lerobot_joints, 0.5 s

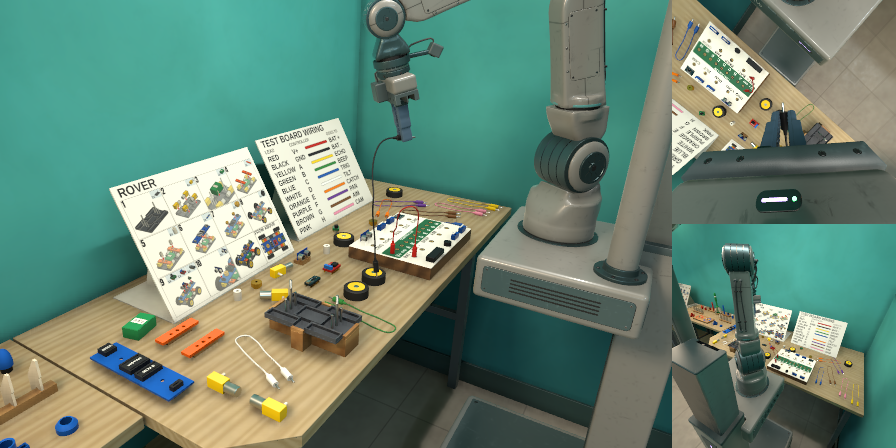R joints -53 6 -18 109 -1 81 -10, 350 199 378, -18 -18 -97, -71 71 0, 11. Torso joints 537. Base. Camera -73 1168 609, 47 -80 -38, -85 -52 2
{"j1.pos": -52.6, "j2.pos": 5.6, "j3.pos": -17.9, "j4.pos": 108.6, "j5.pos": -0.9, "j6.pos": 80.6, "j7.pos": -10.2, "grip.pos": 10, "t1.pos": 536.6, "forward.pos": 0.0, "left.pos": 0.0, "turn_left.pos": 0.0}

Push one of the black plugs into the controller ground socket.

{"j1.pos": -51.4, "j2.pos": 20.5, "j3.pos": -24.6, "j4.pos": 86.2, "j5.pos": 8.1, "j6.pos": 89.9, "j7.pos": -0.5, "grip.pos": 0, "t1.pos": 536.7, "forward.pos": -0.1, "left.pos": 0.0, "turn_left.pos": 0.0}
